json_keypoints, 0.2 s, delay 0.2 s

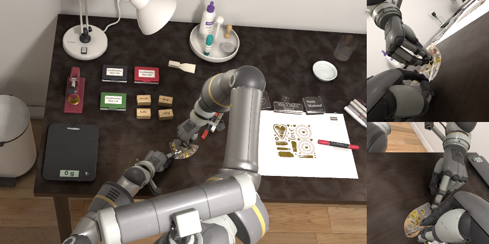R 490 -433 790, -12 -15 -98, 28 94 -18, 0, tips 12 35 106, 18 44 106, 4 44 107, -11 39 103, -23 40 91. L 512 -326 747, 6 -38 -92, -16 91 -38, 0, tips 27 -65 80, 24 -93 102, 5 -33 54, -8 -32 50, -18 -32 46. Camera -20 426 2360, 31 -48 -82, -72 -68 12
{"right": {"points": [505.3, -415.3, 907.6, 487.6, -442.2, 791.6, 493.2, -423.3, 788.1], "thumb": [11.7, 35.3, 105.6], "index": [17.7, 44.1, 106.1], "middle": [4.1, 44.2, 107.2], "ring": [-11.1, 39.0, 102.7], "little": [-23.3, 39.6, 91.4]}, "left": {"points": [504.4, -281.0, 857.6, 510.3, -317.3, 743.0, 513.5, -335.5, 750.6], "thumb": [27.3, -65.2, 79.7], "index": [24.3, -92.7, 101.6], "middle": [4.6, -33.4, 53.6], "ring": [-8.4, -31.9, 49.6], "little": [-18.4, -31.7, 45.6]}}

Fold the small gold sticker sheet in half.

{"right": {"points": [506.7, -411.2, 906.9, 488.9, -438.2, 790.9, 494.5, -419.2, 787.3], "thumb": [14.8, 57.4, 97.2], "index": [16.8, 30.6, 101.2], "middle": [4.3, 35.5, 102.8], "ring": [-10.9, 38.3, 102.4], "little": [-23.1, 40.0, 91.8]}, "left": {"points": [504.8, -281.2, 855.9, 510.7, -316.5, 740.9, 514.0, -334.7, 748.4], "thumb": [27.3, -65.7, 79.3], "index": [23.2, -85.7, 104.3], "middle": [4.1, -33.3, 53.5], "ring": [-8.4, -32.0, 49.4], "little": [-18.5, -31.1, 46.2]}}
